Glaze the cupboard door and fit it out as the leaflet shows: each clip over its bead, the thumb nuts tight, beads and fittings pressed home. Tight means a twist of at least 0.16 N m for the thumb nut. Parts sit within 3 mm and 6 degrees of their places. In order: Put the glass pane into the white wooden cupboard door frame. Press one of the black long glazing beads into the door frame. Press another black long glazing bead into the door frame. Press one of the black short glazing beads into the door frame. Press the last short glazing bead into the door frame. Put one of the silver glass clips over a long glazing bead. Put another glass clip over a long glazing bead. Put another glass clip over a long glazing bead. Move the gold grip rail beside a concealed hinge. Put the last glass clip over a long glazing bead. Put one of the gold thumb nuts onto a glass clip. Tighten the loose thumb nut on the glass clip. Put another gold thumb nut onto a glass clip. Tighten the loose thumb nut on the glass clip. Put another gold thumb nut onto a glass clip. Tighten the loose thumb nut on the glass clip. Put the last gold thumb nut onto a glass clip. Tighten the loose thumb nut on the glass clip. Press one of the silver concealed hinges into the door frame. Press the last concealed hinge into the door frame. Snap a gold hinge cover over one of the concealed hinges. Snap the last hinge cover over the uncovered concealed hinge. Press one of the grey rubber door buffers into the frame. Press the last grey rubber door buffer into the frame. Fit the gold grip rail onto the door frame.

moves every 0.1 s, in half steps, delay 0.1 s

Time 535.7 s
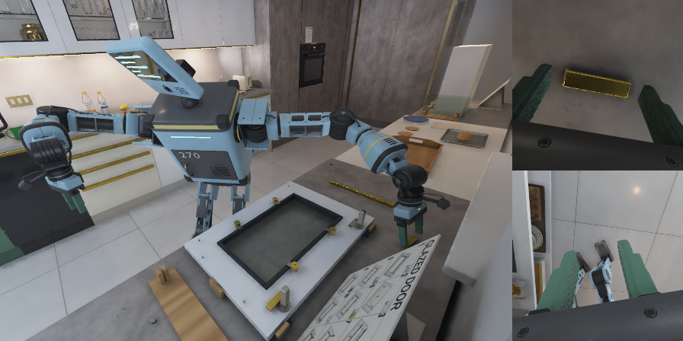C527 R342613412500600500410500545040e300551477 L623647394515596477416500446088e580569471

L498510500500498500500
hold
hold
hold
L500500500500500500492
hold
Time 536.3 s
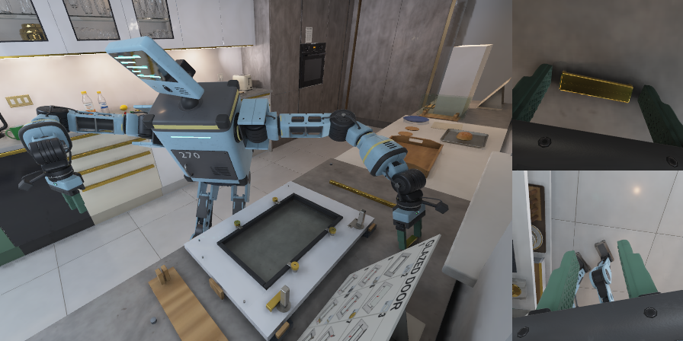C527 R342613412500600500410500545040e300551477 L622650394515596477417500445088e580570470

hold
L500500500500500500492
hold
L500500500500500500492
hold
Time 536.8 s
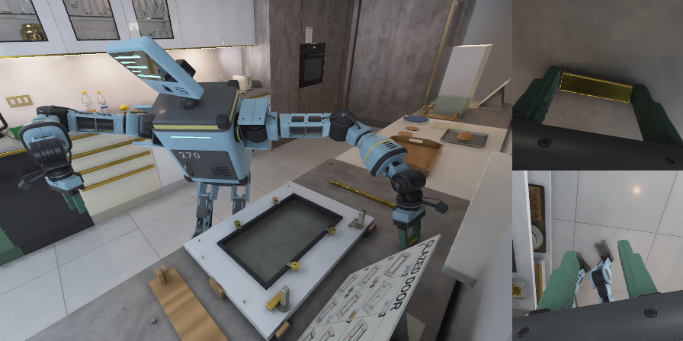C527 R342613412500600500411500545040e300551477 L622650394515596477417500445069e580570470

hold
hold
L500500500500500500492
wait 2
L498480502
L495458508
L487436517e505484542
L480428525
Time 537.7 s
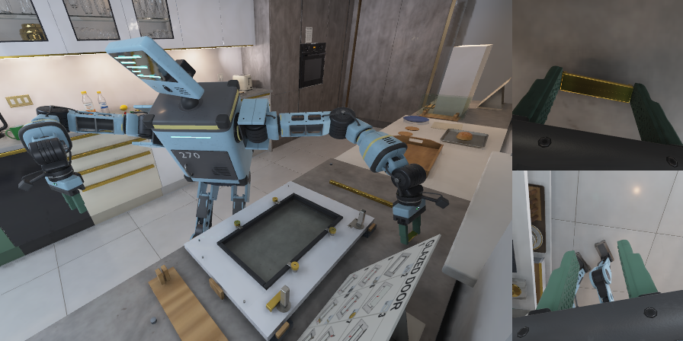C527 R342613412500600500411500545040e300551477 L622644395515596477417500445069e580568472

L469440540500498500500
L460462553500496500500
L450480560500494502500e497470570
L446492564500494502500e493474571
L446496564
